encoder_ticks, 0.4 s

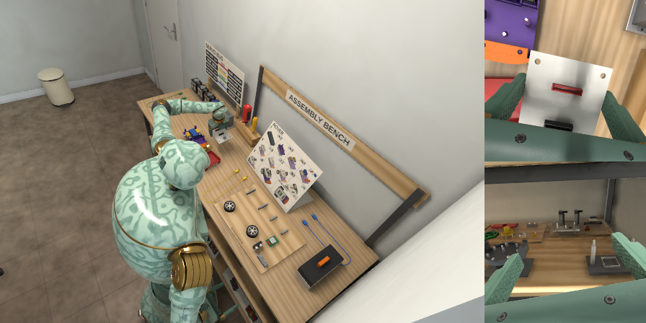R joints -19 39 -59 83 35 79 113, 207 -217 734, 96 26 -7, 27 -94 19, 110. L joints 82 92 -83 99 -134 95 85, 379 599 991, 8 24 -97, 96 23 14, 89. Torso joints 354. Base. Camera 40 -531 2033, 28 61 -74, 94 -32 9
1827,2492,1382,2992,2451,2942,3337,110,2978,3096,1098,3176,519,3134,3012,89,354,0,0,2048

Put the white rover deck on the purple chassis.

1827,2492,1382,2992,2451,2942,3337,110,2939,3154,1092,3049,576,3091,2856,78,354,0,0,2048
